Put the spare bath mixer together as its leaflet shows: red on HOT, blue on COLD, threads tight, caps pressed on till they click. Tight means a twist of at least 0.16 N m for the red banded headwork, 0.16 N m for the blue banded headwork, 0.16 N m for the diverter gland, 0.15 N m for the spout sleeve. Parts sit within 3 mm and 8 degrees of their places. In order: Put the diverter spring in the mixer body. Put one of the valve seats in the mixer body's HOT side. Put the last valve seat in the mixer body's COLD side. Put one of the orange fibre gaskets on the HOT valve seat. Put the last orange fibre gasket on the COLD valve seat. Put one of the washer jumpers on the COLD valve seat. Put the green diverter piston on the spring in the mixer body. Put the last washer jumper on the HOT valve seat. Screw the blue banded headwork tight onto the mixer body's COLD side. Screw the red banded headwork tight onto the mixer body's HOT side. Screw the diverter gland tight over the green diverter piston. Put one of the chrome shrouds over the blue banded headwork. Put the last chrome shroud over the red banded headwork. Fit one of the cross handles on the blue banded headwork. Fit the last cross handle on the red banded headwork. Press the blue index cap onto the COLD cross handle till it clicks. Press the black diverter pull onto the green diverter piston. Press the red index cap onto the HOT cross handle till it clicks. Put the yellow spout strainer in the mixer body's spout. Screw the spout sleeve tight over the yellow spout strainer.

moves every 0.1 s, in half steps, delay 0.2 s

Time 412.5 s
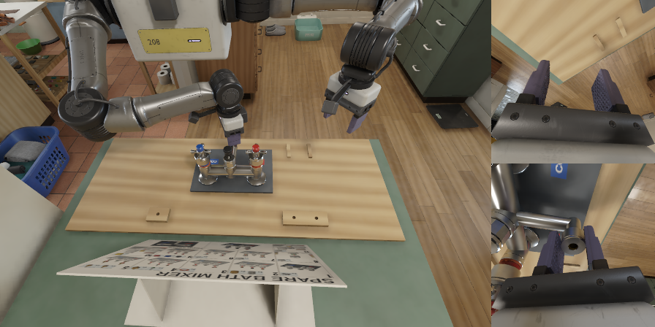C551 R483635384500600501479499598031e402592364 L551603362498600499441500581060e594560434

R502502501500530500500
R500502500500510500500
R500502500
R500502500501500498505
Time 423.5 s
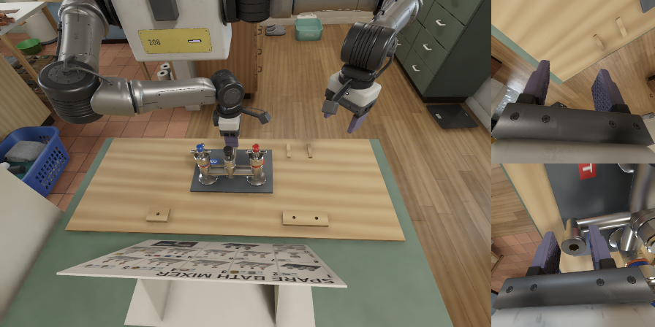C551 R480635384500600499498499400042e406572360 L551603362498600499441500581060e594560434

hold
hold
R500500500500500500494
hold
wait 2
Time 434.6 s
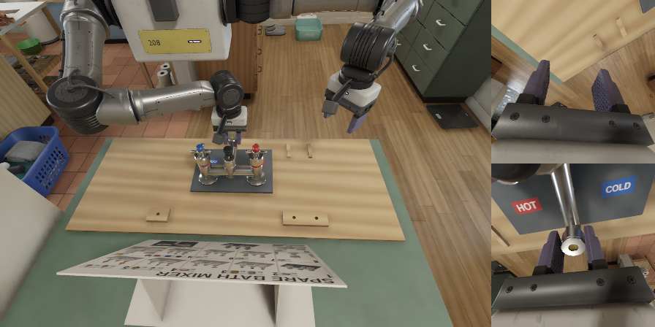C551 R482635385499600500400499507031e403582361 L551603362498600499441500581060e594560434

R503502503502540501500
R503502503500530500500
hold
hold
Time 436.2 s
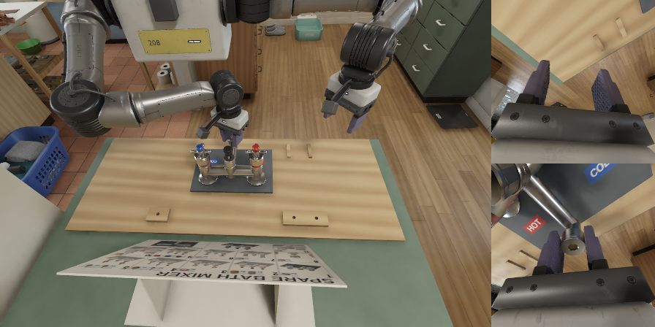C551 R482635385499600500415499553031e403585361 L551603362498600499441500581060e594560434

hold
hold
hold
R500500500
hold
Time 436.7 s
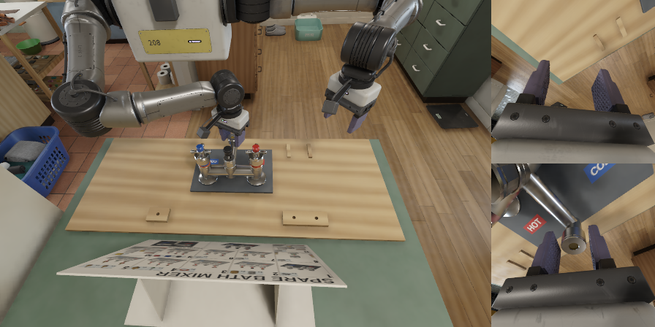C551 R483635385499600500415499553046e403585362 L551603363498600499441500581060e594560434

hold
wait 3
R500494500
R500486500
R498474499
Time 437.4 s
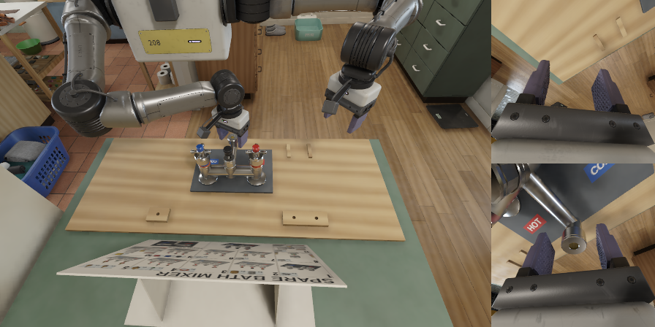C551 R483635385499600500416499554060e403585362 L551603362498600499441500581060e594560434

R498464499
R493454501
R486446503
R467442501
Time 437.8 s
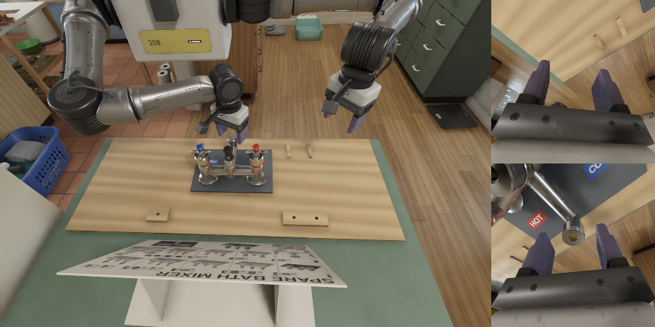C551 R483630385499600500416499553060e403582361 L551603363498600499441500581060e594560434

R451442499500498500500
R434446496502490501500
R428454496502482501500
R430464497500474500500
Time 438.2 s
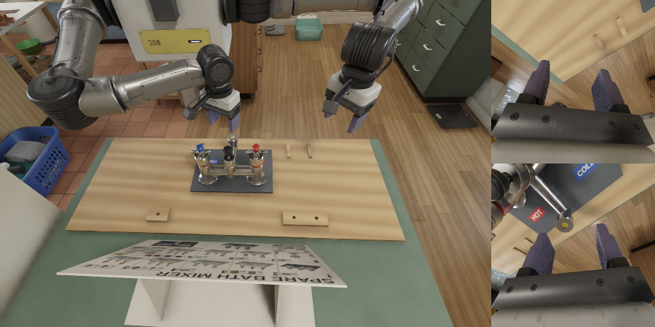C551 R476618385500600500415500553060e397575358 L551603363498600499441500581060e594560434

R435472499500468500500e436488497
R439480501502466501500
R442486498502466501500
R444486494499466502500
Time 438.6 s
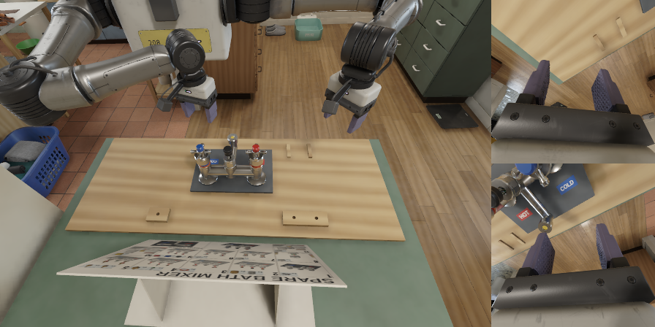C551 R461609385500600500407500537060e383570357 L551603362498600499441500581060e594560434

R447486493499466502500
R448488495500466500500
R447490497500466500500
R445492497500466500500
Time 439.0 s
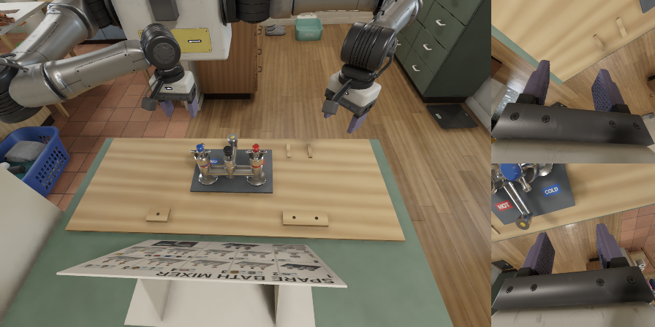C551 R448606384500600500401499512060e370568358 L551603362498600499441500581060e594560434

R444494494499466502500
R441494495499466502500
R439492496502466501500
R431492493502468501500
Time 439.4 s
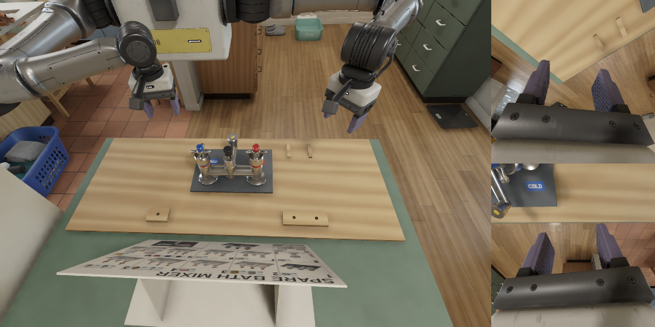C551 R436604384500600500401500486060e357567360 L551603363498600499441500581060e594560434

R428494490500470500500
R430496490500476500500
R436498493499484502500
R448498494
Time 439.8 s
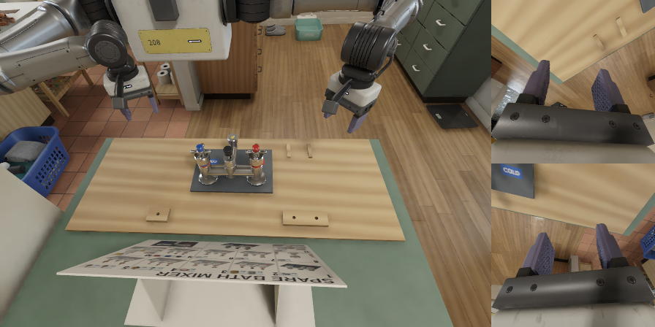C551 R421602382500600500408500462060e341566367 L551603362498600499441500581060e594560434

R461498495500498500500
R471500497
R479500498
R490500498
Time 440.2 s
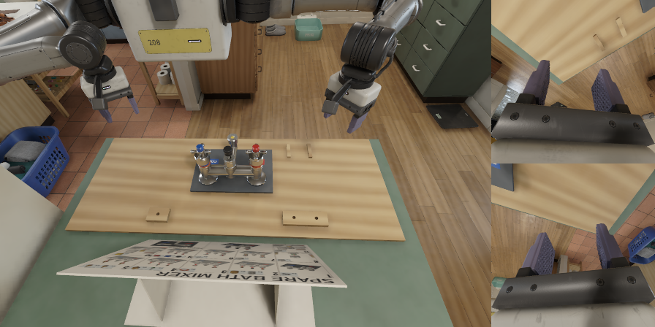C551 R409602380500600500411499455060e328566374 L551603363498600499441500581060e594560434

R496500498
hold
hold
hold
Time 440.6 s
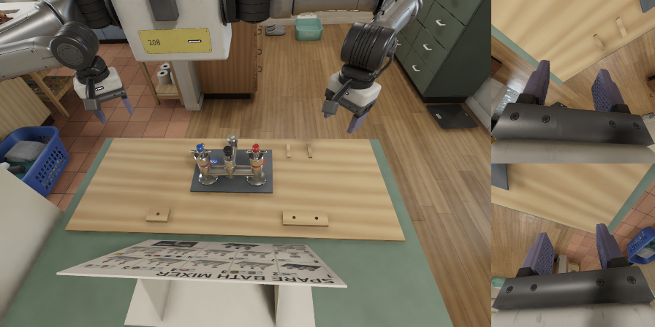C551 R406602380500600500411500455060e325566377 L551603363498600499441500581060e594560434

hold
hold
hold
hold
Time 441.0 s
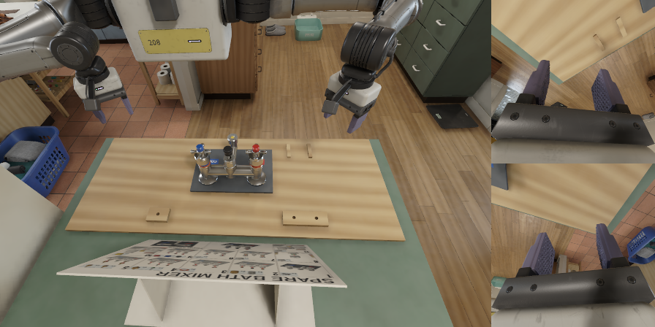C551 R406602380499600500411499455060e325566377 L551603363498600499441500581060e594560434

hold
hold
hold
hold
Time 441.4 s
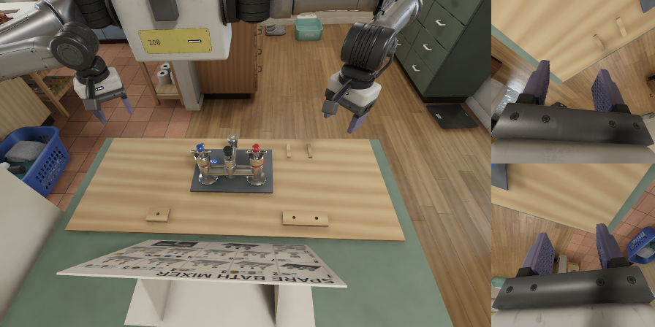C551 R406602380499600500411499455060e325566377 L551603363498600499441500581060e594560434

done
